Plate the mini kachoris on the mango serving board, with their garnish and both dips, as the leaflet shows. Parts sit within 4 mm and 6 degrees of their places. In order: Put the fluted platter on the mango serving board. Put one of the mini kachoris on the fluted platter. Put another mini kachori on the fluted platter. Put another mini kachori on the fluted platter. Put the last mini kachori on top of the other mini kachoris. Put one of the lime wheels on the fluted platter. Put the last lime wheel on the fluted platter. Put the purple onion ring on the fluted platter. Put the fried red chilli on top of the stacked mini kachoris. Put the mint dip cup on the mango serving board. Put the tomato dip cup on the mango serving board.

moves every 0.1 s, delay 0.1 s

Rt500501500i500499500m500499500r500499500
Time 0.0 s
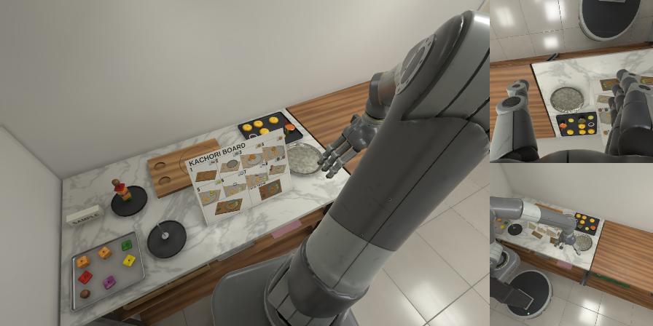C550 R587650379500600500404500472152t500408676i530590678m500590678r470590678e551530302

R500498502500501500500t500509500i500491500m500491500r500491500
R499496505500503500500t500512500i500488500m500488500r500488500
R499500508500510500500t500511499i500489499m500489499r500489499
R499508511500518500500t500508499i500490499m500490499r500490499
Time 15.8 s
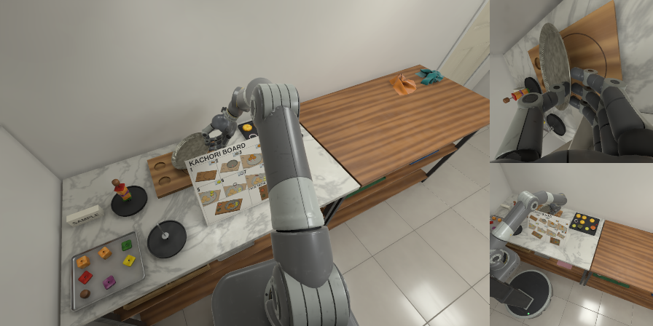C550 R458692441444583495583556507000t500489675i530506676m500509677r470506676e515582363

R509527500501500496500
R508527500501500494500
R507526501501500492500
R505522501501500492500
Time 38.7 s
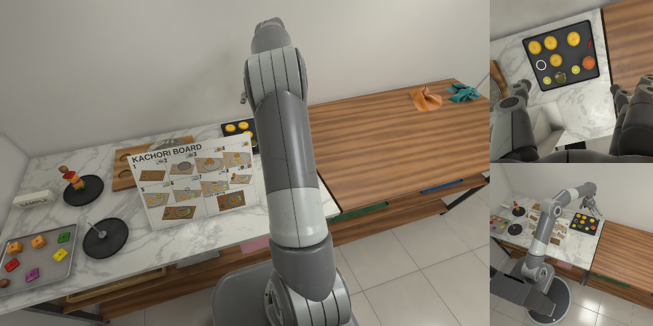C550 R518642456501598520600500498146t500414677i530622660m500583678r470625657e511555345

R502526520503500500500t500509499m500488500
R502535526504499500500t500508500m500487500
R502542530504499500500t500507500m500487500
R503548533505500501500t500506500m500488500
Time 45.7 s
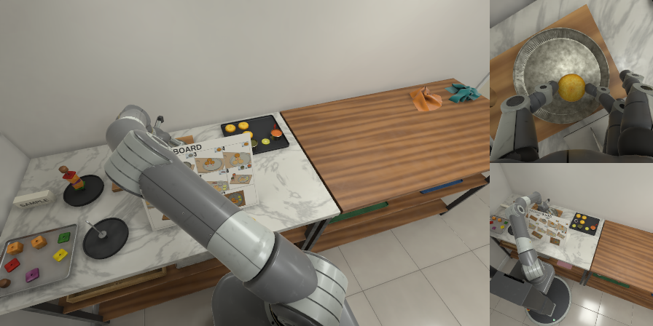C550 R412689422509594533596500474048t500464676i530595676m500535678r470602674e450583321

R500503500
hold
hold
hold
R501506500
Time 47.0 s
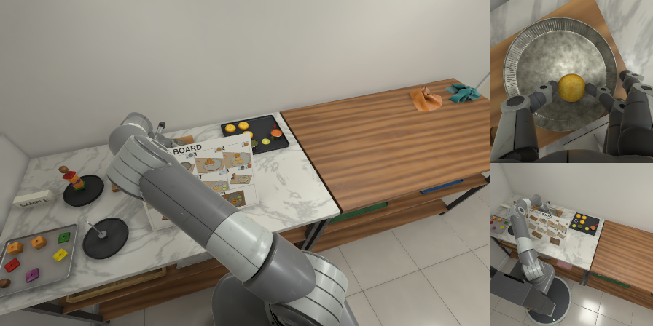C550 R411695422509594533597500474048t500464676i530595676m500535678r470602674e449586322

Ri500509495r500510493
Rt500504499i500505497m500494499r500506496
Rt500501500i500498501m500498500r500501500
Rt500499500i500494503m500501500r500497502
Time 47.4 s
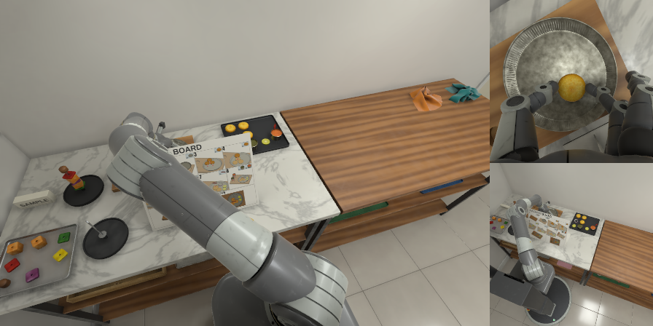C550 R411695422509594533597501474048t500464676i530603672m500536678r470609670e449586322

Rt500498500m500502500
Rt500496500m500503500
Rt500496500m500503500
Rt500496500i500508496m500502500r500506496
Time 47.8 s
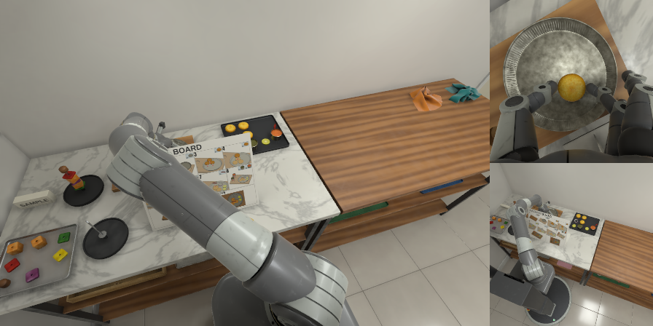C550 R411695422509594533597501474054t500462676i530598675m500539678r470605672e449586322

Rt500497500i500515492r500512491
R501499500i500516490r500510493
R501492500i500516489r500513490
R502483501i500513490r500511491
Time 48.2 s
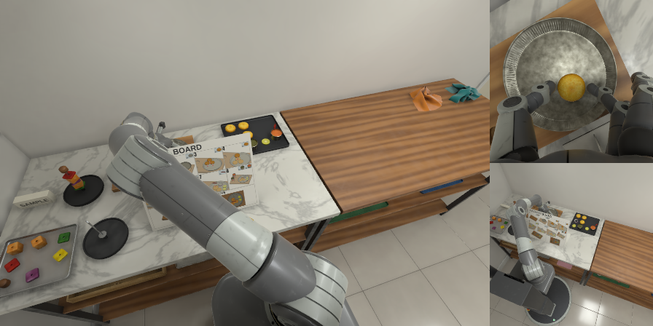C550 R412695422509594533597500474058t500459676i530612666m500540678r470613667e449586322

R510479507i500509493r500509493
R521481515
R532486524i500502498r500503497
R540493530r500502498
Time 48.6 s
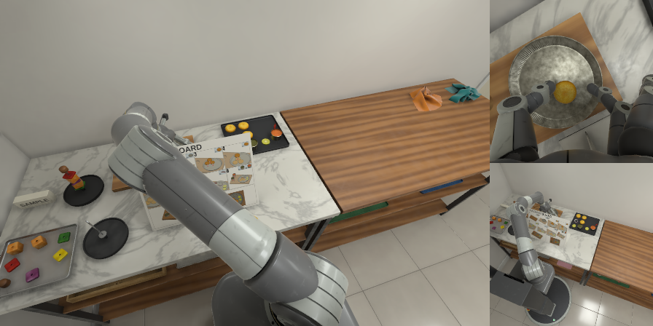C550 R418686427508594534597501474058t500458676i530624658m500540678r470623658e452581323

R545498534i500501499
R547500535
R547501534
R548502535
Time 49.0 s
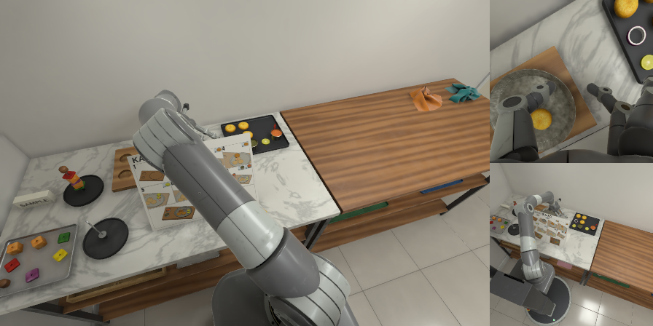C550 R438685442509594533597500474058t500458676i530625657m500540678r470624657e460579332

R548503535
R548503535
R547502535
R548502535
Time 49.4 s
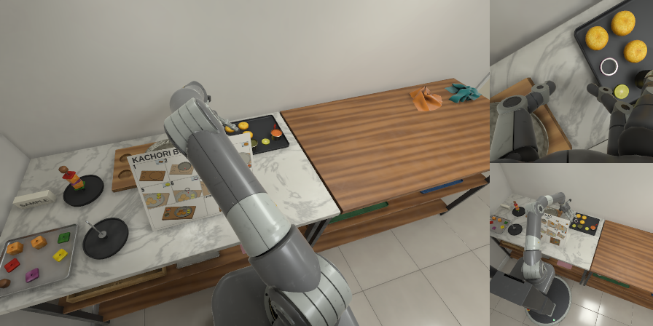C550 R459687457509594533597500474058t500458676i530625657m500540678r470624657e471582344

R547502535
R547502535
R545503533
R542504531
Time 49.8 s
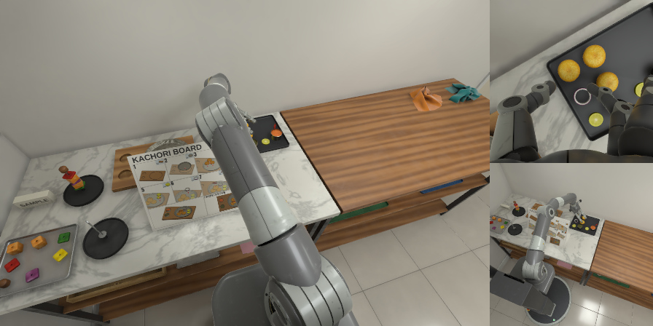C550 R480688473509594533597500474058t500458676i530625657m500540678r470624657e484589356

R535505526
R528506521
R517508513
R509510507
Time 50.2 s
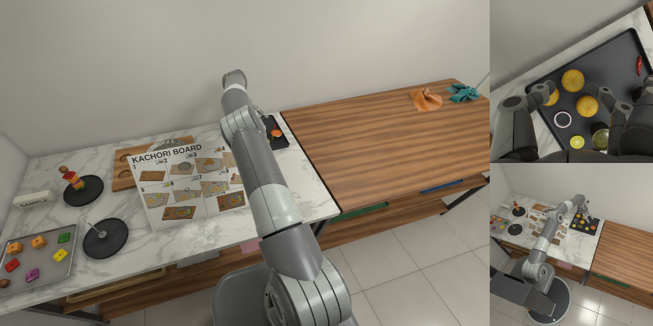C550 R495690483509594533597500474058t500458676i530625657m500540678r470624657e497601365

R503507503
R500503501
R500501500
hold
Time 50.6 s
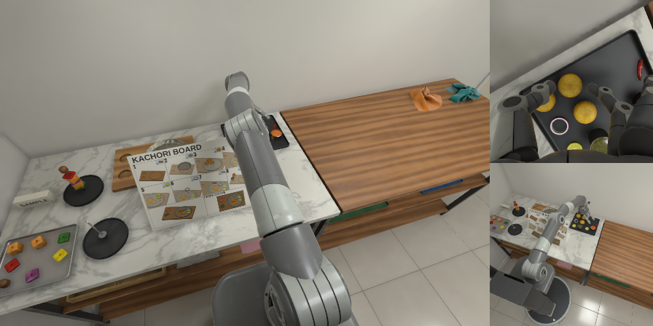C550 R496693485508594533597501474058t500458676i530625657m500540678r470624657e499605366

hold
hold
R499505499t500496500m500504500
R499511499t500495500
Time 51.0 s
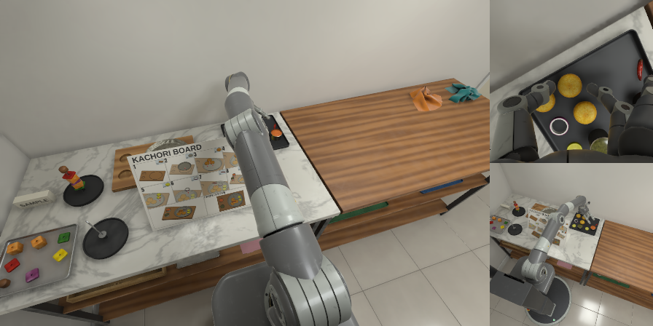C550 R496693485508594533597501474058t500458676i530625657m500540678r470624657e499605366

R500514500
R500513500
R500510500
R500506500
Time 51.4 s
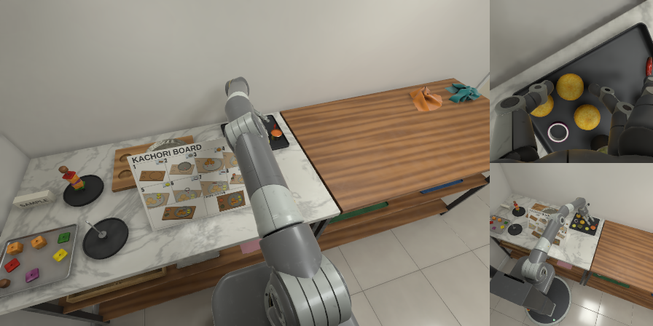C550 R496699484509594533597501474066t500454676i530625657m500543678r470624657e499608366

R500504500
hold
Rm500501500
hold
hold
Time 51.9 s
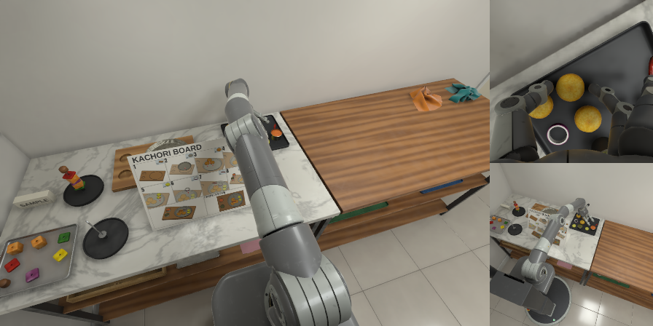C550 R496700485509594533597500474066t500454676i530625657m500544678r470624657e499609367

Rt500505500m500495500
hold
Rt500505500
Rt500505500m500495500
Rt500505500m500495500
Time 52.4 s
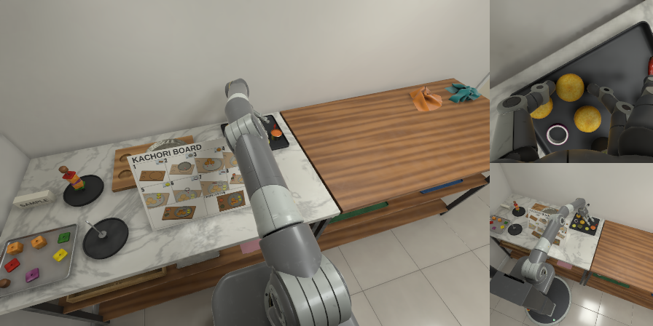C550 R496700485509594533597500474059t500458676i530625657m500541678r470624657e499609367

Rt500505500
Rt500505500m500495500
Rt500505500m500495500
Rt500505500
Rt500502500m500497500
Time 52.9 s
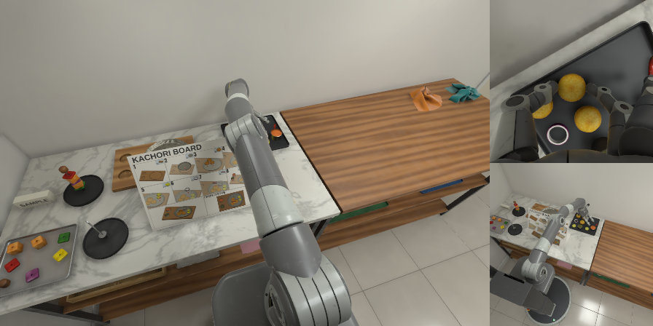C550 R496700485509594534597500474050t500464676i530625657m500537678r470624657e499609367

Rt500504499i500496504m500492499r500496504
Ri500493506m500492498r500493506
Rt500505499i500493506m500491498r500493506
R500498499i500494505r500494505
R500490499t500505499i500494504r500494504
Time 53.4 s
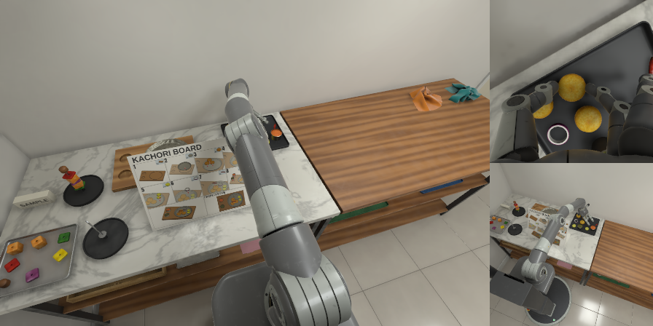C550 R496700485508594534597501474048t500464676i530619662m500536678r470619662e499609367

R496480497500498500500
R488474491500495500500i500496502r500497502
R476476482500488500500i500495503r500495503
R464483473500479500500
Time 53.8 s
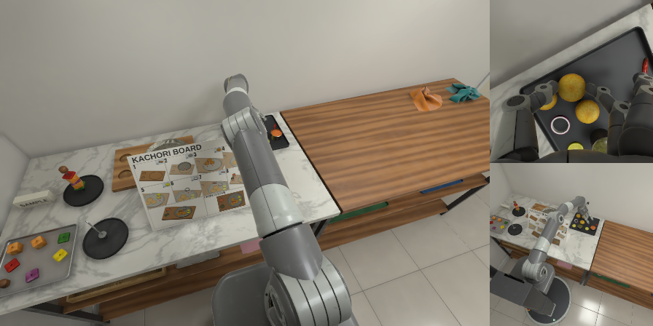C550 R493693483507594534597501477048t500464676i530612666m500536678r470613666e496601364

R456489466499472500500
R453493464499468500500
R452496464499465500500
R454498466499464500500
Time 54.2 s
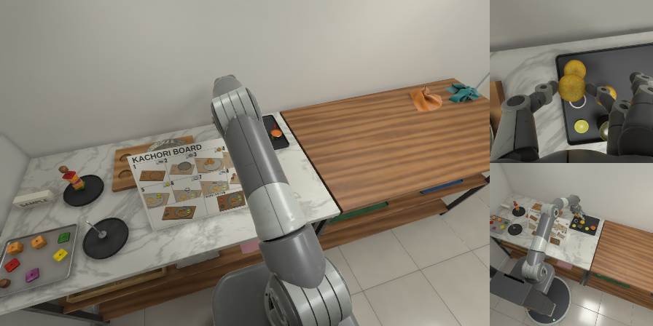C550 R474687469493594534598501518048t500464676i530609669m500536678r470608669e493581357

R456498468499465500500
R457498469499465500500
R458498469499464501500e514496503
R458498470499464501500e512501505
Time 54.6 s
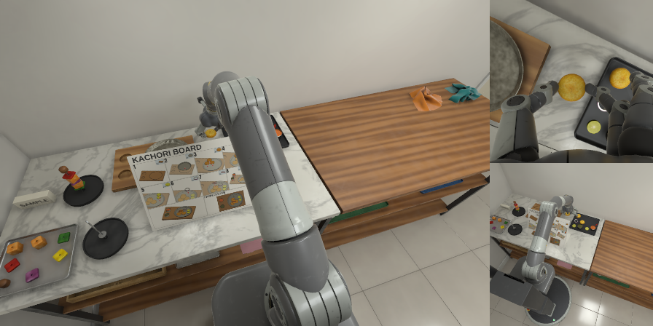C550 R454686454478594526574499567048t500464676i530609669m500536678r470608669e496573354

R459498471499465501500e506507506
R457499470499465501500
R456499469499465500500
R454499468499464500500
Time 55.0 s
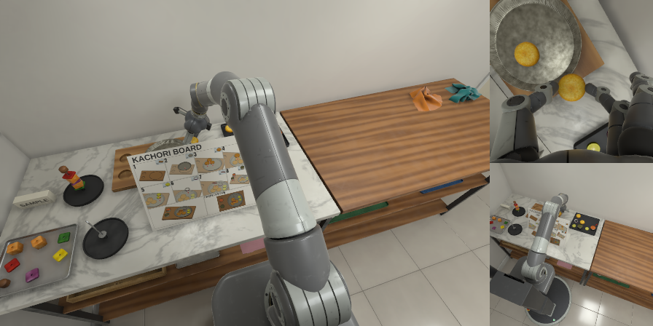C550 R434686440467594510528500596048t500464676i530609669m500536678r470608669e499575356

R452500467499465500500
R452501466499468500500
R455502468499473500500
R462503473499478500500
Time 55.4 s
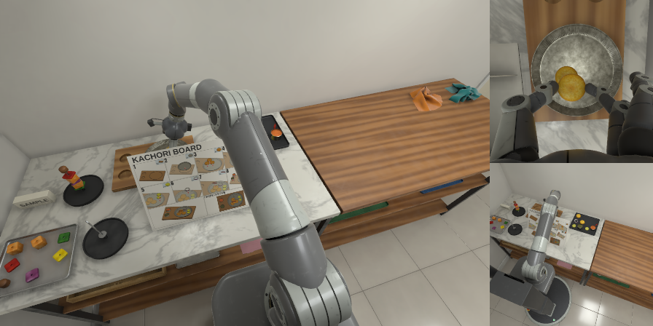C550 R413685424467594491475500597048t500464676i530609669m500535678r470608669e490583356

R473506481500485501500
R484510489500492501500
R493509495500496500500
R498506499
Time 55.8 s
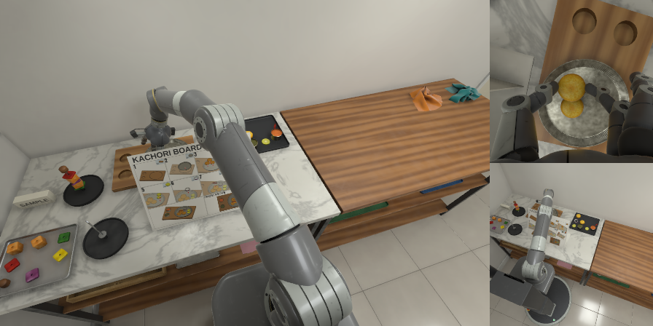C550 R401688415470594483452500588048t500464676i530609669m500535678r470608669e482592356

R500502500
hold
hold
hold
